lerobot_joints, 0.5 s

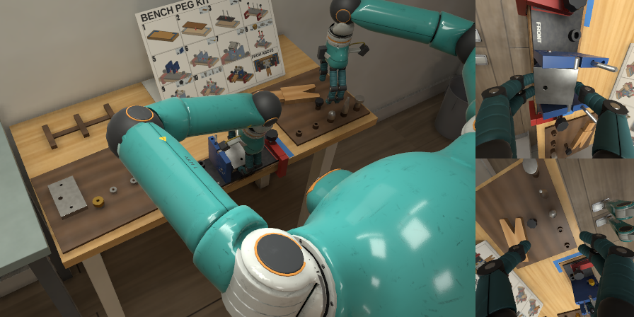R joints 77 69 -56 92 87 -92 -118, 515 -307 142, 0 0 -100, -93 38 0, 76, tips 0 -47 146, 12 46 147, -12 46 147. L joints 101 33 -92 102 -114 73 95, 480 -4 78, 35 1 -94, 94 -2 35, 55, tips 0 37 145, 12 -35 146, -12 -35 147. Torso joints 460. Base. Camera -147 424 934, 54 -37 -75, -53 -85 3
{"right_j1.pos": 76.8, "right_j2.pos": 68.5, "right_j3.pos": -56.4, "right_j4.pos": 92.0, "right_j5.pos": 86.8, "right_j6.pos": -92.2, "right_j7.pos": -118.0, "right_grip.pos": 60, "right_thumb_x.pos": 0.0, "right_thumb_y.pos": -47.3, "right_thumb_z.pos": 145.8, "right_index_x.pos": 11.5, "right_index_y.pos": 45.9, "right_index_z.pos": 146.6, "right_middle_x.pos": -11.5, "right_middle_y.pos": 45.8, "right_middle_z.pos": 146.9, "left_j1.pos": 101.4, "left_j2.pos": 33.4, "left_j3.pos": -91.7, "left_j4.pos": 102.4, "left_j5.pos": -113.6, "left_j6.pos": 73.3, "left_j7.pos": 95.4, "left_grip.pos": 44, "left_thumb_x.pos": 0.0, "left_thumb_y.pos": 36.5, "left_thumb_z.pos": 145.1, "left_index_x.pos": 11.5, "left_index_y.pos": -35.5, "left_index_z.pos": 146.4, "left_middle_x.pos": -11.5, "left_middle_y.pos": -35.4, "left_middle_z.pos": 146.5, "t1.pos": 460.2, "forward.pos": 0.0, "left.pos": 0.0, "turn_left.pos": 0.0}

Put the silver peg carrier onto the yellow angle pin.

{"right_j1.pos": 76.7, "right_j2.pos": 68.5, "right_j3.pos": -56.4, "right_j4.pos": 92.0, "right_j5.pos": 86.8, "right_j6.pos": -92.2, "right_j7.pos": -118.0, "right_grip.pos": 61, "right_thumb_x.pos": 0.0, "right_thumb_y.pos": -46.9, "right_thumb_z.pos": 145.8, "right_index_x.pos": 11.5, "right_index_y.pos": 46.2, "right_index_z.pos": 146.6, "right_middle_x.pos": -11.5, "right_middle_y.pos": 45.8, "right_middle_z.pos": 146.9, "left_j1.pos": 101.4, "left_j2.pos": 33.4, "left_j3.pos": -91.7, "left_j4.pos": 102.4, "left_j5.pos": -113.6, "left_j6.pos": 73.3, "left_j7.pos": 95.4, "left_grip.pos": 52, "left_thumb_x.pos": 0.0, "left_thumb_y.pos": 42.6, "left_thumb_z.pos": 145.3, "left_index_x.pos": 11.5, "left_index_y.pos": -41.5, "left_index_z.pos": 146.6, "left_middle_x.pos": -11.5, "left_middle_y.pos": -41.4, "left_middle_z.pos": 146.6, "t1.pos": 460.2, "forward.pos": 0.2, "left.pos": 0.0, "turn_left.pos": 0.0}
